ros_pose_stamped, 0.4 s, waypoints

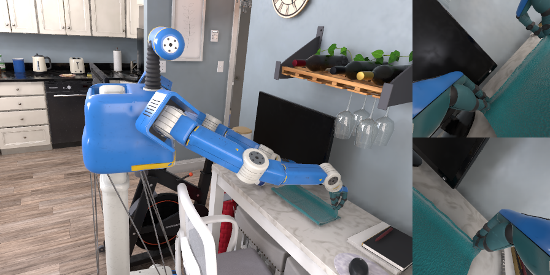R 781 -364 968, 11 3 -99, 97 22 12, 0, tips 15 41 125, 22 50 126, 4 50 125. L 724 -117 968, 38 0 -93, -93 2 -38, 0, tips 17 -41 126, 23 -54 127, 5 -49 125. Base. Camera -120 -1244 1654, 30 89 -35, 95 -30 6
right_pose: {position: {x: 0.7814, y: -0.3640, z: 0.9683}, orientation: {x: 0.623, y: 0.780, z: 0.047, w: 0.036}}
right_gripper: {position: 0.0000}
right_thumb: {thumb_x: 0.0147, thumb_y: 0.0410, thumb_z: 0.1252}
right_index: {index_x: 0.0215, index_y: 0.0502, index_z: 0.1256}
right_middle: {middle_x: 0.0043, middle_y: 0.0500, middle_z: 0.1250}
left_pose: {position: {x: 0.7239, y: -0.1167, z: 0.9676}, orientation: {x: -0.688, y: 0.700, z: -0.134, w: 0.137}}
left_gripper: {position: 0.0000}
left_thumb: {thumb_x: 0.0166, thumb_y: -0.0410, thumb_z: 0.1260}
left_index: {index_x: 0.0229, index_y: -0.0543, index_z: 0.1268}
left_middle: {middle_x: 0.0047, middle_y: -0.0488, middle_z: 0.1245}
base: {forward: 0.0000, left: 0.0000, turn_left: 0.000}

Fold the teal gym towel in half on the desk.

right_pose: {position: {x: 0.7842, y: -0.3633, z: 0.9423}, orientation: {x: 0.622, y: 0.780, z: 0.046, w: 0.037}}
right_thumb: {thumb_x: 0.0187, thumb_y: 0.0731, thumb_z: 0.1095}
right_index: {index_x: 0.0185, index_y: 0.0283, index_z: 0.1149}
right_middle: {middle_x: 0.0047, middle_y: 0.0404, middle_z: 0.1195}
left_pose: {position: {x: 0.7257, y: -0.1162, z: 0.9439}, orientation: {x: -0.688, y: 0.700, z: -0.135, w: 0.137}}
left_thumb: {thumb_x: 0.0191, thumb_y: -0.0755, thumb_z: 0.1099}
left_index: {index_x: 0.0180, index_y: -0.0288, index_z: 0.1148}
left_middle: {middle_x: 0.0046, middle_y: -0.0405, middle_z: 0.1195}
base: {forward: 0.0000, left: -0.0005, turn_left: 0.001}
